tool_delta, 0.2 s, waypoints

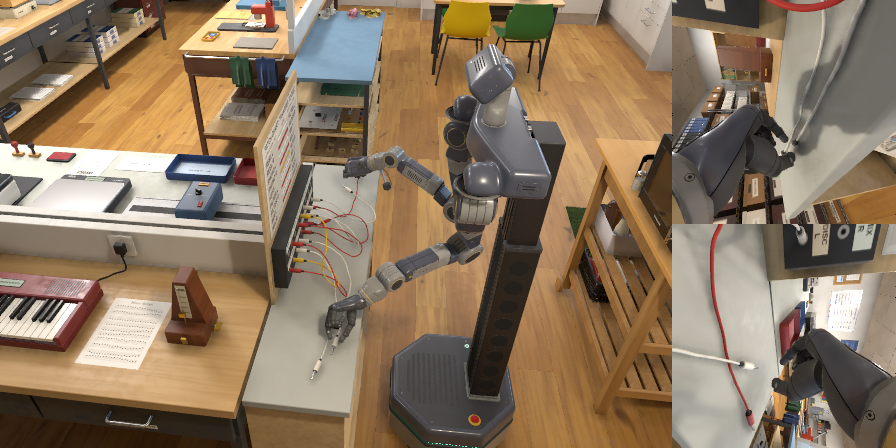R 55 1139 1799, -21 70 68, -97 -7 -23, 13, tips 15 27 125, 15 67 125, 7 43 74, -10 40 66, -21 39 60. L -8 1199 1021, -24 70 -67, 97 12 -22, 8, tips 15 -30 124, 15 -64 125, 6 -44 74, -10 -40 65, -22 -39 59. Base. Camera 1222, 0 61 79, 100 1 0

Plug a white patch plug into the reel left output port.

R496504465491501485499t500500500i500499499m500500500r500500500l500500500 L507500507500500500497t500501500i500499500m500500501r500500501l501500501 B500500500
